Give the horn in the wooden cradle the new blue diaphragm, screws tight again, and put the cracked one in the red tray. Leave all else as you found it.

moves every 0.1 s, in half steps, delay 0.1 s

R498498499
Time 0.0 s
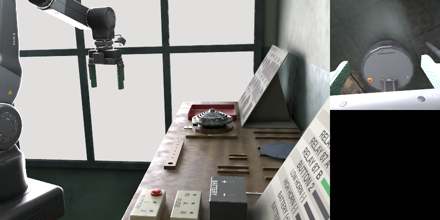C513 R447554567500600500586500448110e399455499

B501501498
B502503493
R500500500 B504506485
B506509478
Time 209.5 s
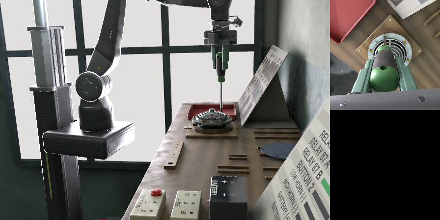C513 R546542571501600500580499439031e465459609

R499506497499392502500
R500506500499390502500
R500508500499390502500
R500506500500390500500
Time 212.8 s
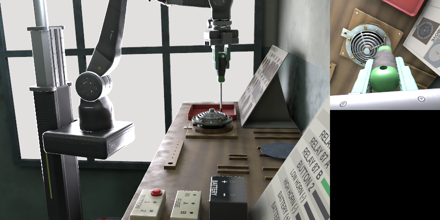C513 R547542571500600500584500554031e466460609

R501504503500408500500
R499496502500442500500
R499488502500488500500
R495482504500540500500
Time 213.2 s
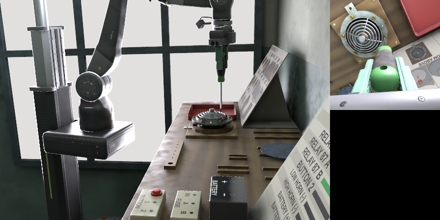C513 R548541571500600500555500583031e466460609

R491486506500580500500
R485488507500598500500
R482488509500600500500
R475488512500600500500
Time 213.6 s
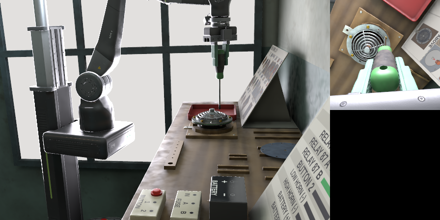C513 R545538573500600500596500529031e463458610

R470492511500602500500
R464492509500602500500
R463494508500600500500
R463496504500600500500
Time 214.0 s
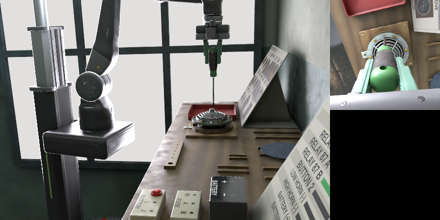C513 R538537575501600500589499454031e456456612

R466498500500602500500
R472500498500602500500
R481504499502602501500
R490506498502602501500
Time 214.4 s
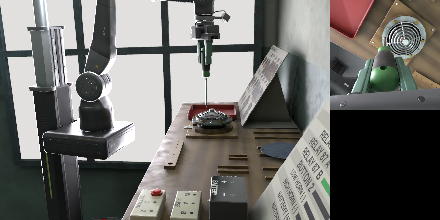C513 R533538575500600500530500405031e452455612

R493504495500594500500
R497502498500558500500
hold
hold
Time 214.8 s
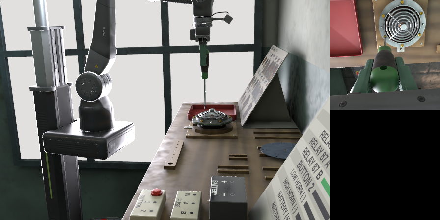C513 R532539574500600500485500401031e452455612

hold
R497506501498504499500
R499514502498506499500
R499516502500504500500
R497514501
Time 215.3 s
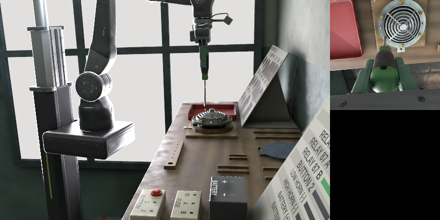C513 R532541574500600499482500402031e452455612

R497508501
R497504501
R497502501
hold
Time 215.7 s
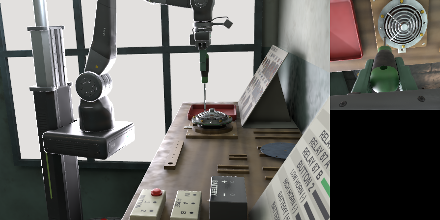C513 R532543574500600500482500402031e452455612

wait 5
R500502500
hold
hold
hold
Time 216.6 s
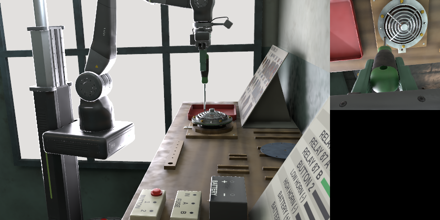C513 R532543574500600500482500402031e453455612

R497502501
hold
R494502501
R494502501
R492502502
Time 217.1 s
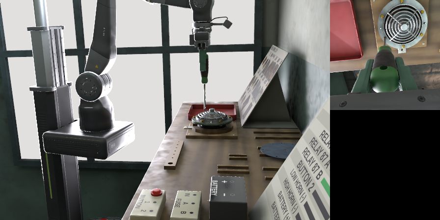C513 R532543574501600500482500402031e452455612

R492502502
R494502501501494503500
R500504500501488503500
hold
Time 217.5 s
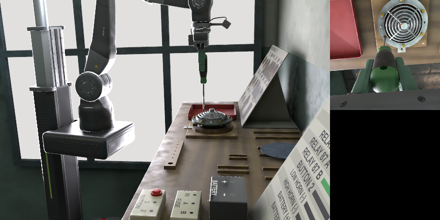C513 R531543574500600500487500401031e452455612

R503500499
R503500499
R504500501
R502500501499512497500
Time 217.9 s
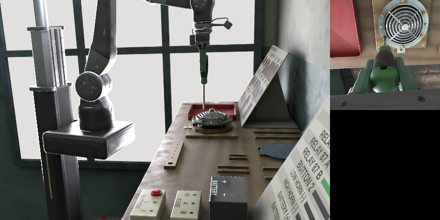C513 R532543574499600500487500401031e453455612

R499500502499522497500
R497500501499516497500
R497500501
R494500501
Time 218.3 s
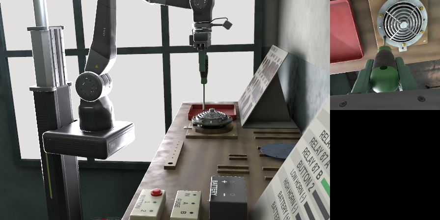C513 R531543574500600500477500403031e452455612

hold
R497500501500494500500
R503502499500488500500
hold
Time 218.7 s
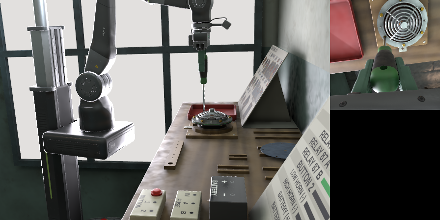C513 R531543574500600500481500402031e452455612

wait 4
R500506500
R502506501500492500500
R503508499500452500500
R501508498501410498500
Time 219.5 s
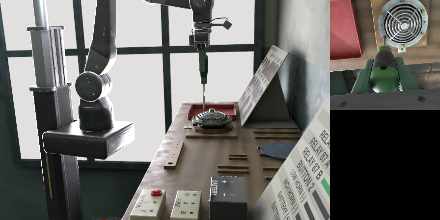C513 R531543574499600500489500401031e453455612

R501508498501394498500
R503508499499390497500
R503508499501388498500
R503508499501388498500
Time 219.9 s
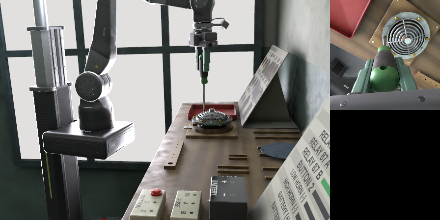C513 R531543574500600500564500423031e453455612

R503506502501388498500
R503506502501388498500
R502506504501388498500
R501506503501390498500
